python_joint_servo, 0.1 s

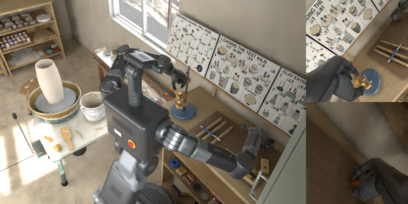R joints 50 54 -60 72 40 -52 33, 568 -464 32, -3 -19 -98, 98 -18 0, 10, tips 15 32 125, 24 57 126, 6 57 126, -10 40 66, -21 39 59. L joints 94 37 -73 127 70 -90 63, 386 60 319, 2 4 -100, -91 41 0, 15, tips 15 -26 124, 15 -69 125, 6 -43 74, -10 -40 66, -21 -39 59. Torso joints 382. Base. Camera -604 -685 1315, 53 51 -67, 69 -72 0
right.servo_j([0.870, 0.937, -1.040, 1.265, 0.691, -0.911, 0.583])
right.gripper.move(0.010)
right.move_thumb(0.015, 0.032, 0.125)
right.move_index(0.024, 0.057, 0.126)
right.move_middle(0.006, 0.057, 0.126)
right.move_ring(-0.010, 0.040, 0.066)
right.move_little(-0.021, 0.039, 0.059)
left.servo_j([1.646, 0.638, -1.274, 2.208, 1.219, -1.572, 1.097])
left.gripper.move(0.015)
left.move_thumb(0.015, -0.026, 0.124)
left.move_index(0.015, -0.069, 0.125)
left.move_middle(0.006, -0.043, 0.074)
left.move_ring(-0.010, -0.040, 0.066)
left.move_little(-0.021, -0.039, 0.059)
torso.move(0.382)
base.move(0.000, 0.000, 0.000)

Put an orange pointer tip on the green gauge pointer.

right.servo_j([0.870, 0.935, -1.044, 1.269, 0.675, -0.918, 0.592])
right.gripper.move(0.000)
right.move_thumb(0.016, 0.041, 0.122)
right.move_index(0.023, 0.053, 0.124)
right.move_middle(0.006, 0.056, 0.124)
right.move_ring(-0.010, 0.040, 0.063)
right.move_little(-0.020, 0.039, 0.056)
left.move_index(0.015, -0.068, 0.125)
left.move_little(-0.021, -0.039, 0.060)
